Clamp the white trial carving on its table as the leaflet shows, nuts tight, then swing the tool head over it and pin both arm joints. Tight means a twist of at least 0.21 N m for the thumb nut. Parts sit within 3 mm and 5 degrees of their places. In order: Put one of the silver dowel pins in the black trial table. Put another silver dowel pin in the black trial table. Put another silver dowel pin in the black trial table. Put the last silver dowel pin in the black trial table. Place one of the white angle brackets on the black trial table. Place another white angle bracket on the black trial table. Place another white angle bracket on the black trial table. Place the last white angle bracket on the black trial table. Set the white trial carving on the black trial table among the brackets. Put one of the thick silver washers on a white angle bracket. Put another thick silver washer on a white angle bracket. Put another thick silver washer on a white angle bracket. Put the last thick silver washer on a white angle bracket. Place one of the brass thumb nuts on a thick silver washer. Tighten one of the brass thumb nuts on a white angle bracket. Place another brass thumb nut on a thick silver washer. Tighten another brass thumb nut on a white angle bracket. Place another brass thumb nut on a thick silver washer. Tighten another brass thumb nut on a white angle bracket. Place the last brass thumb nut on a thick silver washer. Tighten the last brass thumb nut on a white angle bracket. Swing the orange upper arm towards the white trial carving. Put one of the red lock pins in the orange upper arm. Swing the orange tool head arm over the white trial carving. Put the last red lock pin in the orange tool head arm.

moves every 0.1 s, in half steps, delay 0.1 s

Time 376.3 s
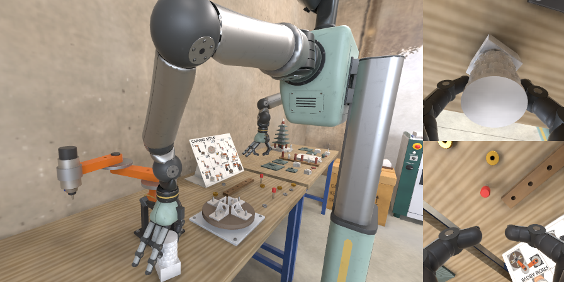C511 R579579550501600500402501481022t500479629i523601630m500519631r477602629e643477566 L472603378500600500549500587049t500535645i523408638m500468646r477408637e490475329

L502492501r500507504
L502478501i500504502r500507504
L508456507500498500500i500504502r500507504
L515436515500496500500
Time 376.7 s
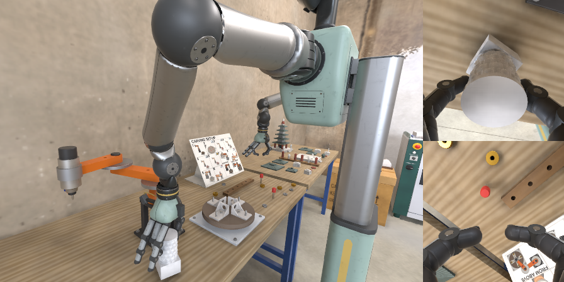C511 R579579550501600500402501481022t500479629i523601630m500519631r477602629e643477566 L473596379500600500549500587049t500535645i523415642m500468646r477417643e492474327

L528432532500492500500i500505502r500505502
L542440555500490500500
L553452570500490500500i500505502r500503501
L556462577500490500500i500504502
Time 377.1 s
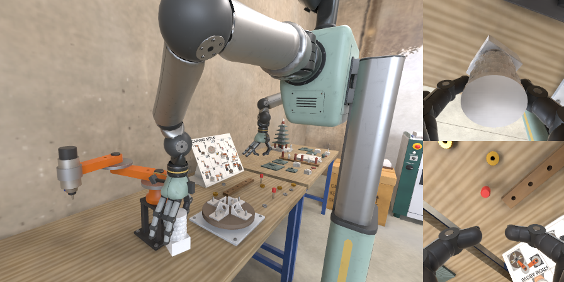C511 R580579550501600500402501481022t500479629i523601630m500519631r477602629e643477566 L480586389500600501543499590049t500535645i523419643m500468646r477421644e492474327

L559466579500490500500
L559468579500490500500
L559470579500490500500
L560472577500490500500
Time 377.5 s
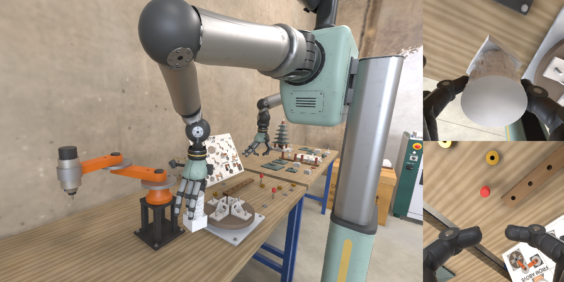C511 R579579550501600500402501481022t500479629i523601630m500519631r477602629e643477566 L494578408499600501535500594049t500535645i523422645m500468646r477422645e479475342

L559472576499490497500
L556472577501490498500
L557472579500490500500e450496632
L558470582500488500500e459476653
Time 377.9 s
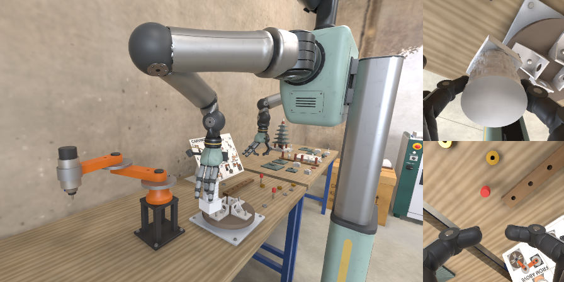C511 R579579550501600500402501481022t500479629i523601630m500519631r477602629e643477566 L507573425499600501528500596049t500535645i523422645m500468646r477422645e468475367

L558472585500488500500e468462661
L558474580500490500500e487462655
L554486571500490500500e501480635
L547502560500490500500e509500608
